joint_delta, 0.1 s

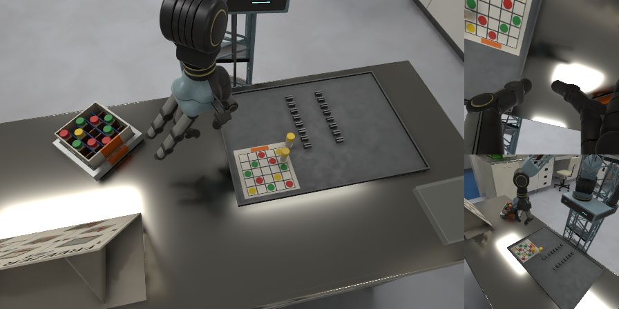R joints -35 28 -43 121 29 41 37, 599 -15 998, 1 -1 -100, 43 -90 1, 31, tips 0 -28 175, 30 122 159, 0 27 178, -30 121 160. Torso joints 530. Camera 1022 31 1583, -51 2 -86, 4 100 0

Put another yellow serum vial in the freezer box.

R435516494481519518602499t500500500i500504496m500500500r500504496
